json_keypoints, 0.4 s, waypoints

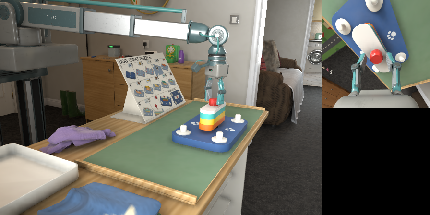R 854 144 143, 0 0 -100, -85 53 0, 52. Camera 1121 -847 389, -42 87 -27, 90 44 1
{"arm": {"points": [854.5, 144.2, 262.7, 884.8, 125.0, 142.7, 823.6, 163.4, 142.8]}}

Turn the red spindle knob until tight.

{"arm": {"points": [854.6, 144.2, 298.2, 894.7, 118.8, 178.2, 814.1, 169.6, 178.3]}}
